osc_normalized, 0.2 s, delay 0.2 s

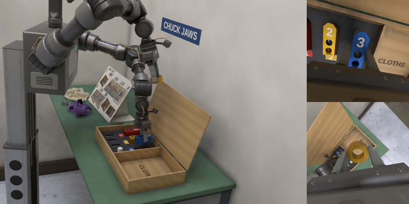R 522 -237 508, 33 -8 -94, -23 -97 0, 53. L 522 -11 101, 17 6 -98, 36 -93 1, 35. Base. Camera 389 -1510 880, 10 93 -35, 99 -6 12

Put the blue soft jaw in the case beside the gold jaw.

[0.000, 0.000, 0.000, 0.000, 0.000, 0.000, 0.22, 0.003, 0.001, -0.026, 0.007, 0.002, 0.000, 1.00, 0.000, 0.000, 0.000]
